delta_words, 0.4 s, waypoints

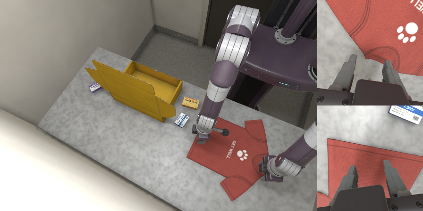R 119 964 266, 0 100 0, 10 0 99, 51. L 371 964 101, 0 100 0, 9 0 100, 52. Base. Camera 1047, -8 91 41, 100 8 0

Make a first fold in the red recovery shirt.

R left 29 down 36 near 39 cw 21 close 7 L left 12 down 35 near 19 cw 21 close 8 B500500500
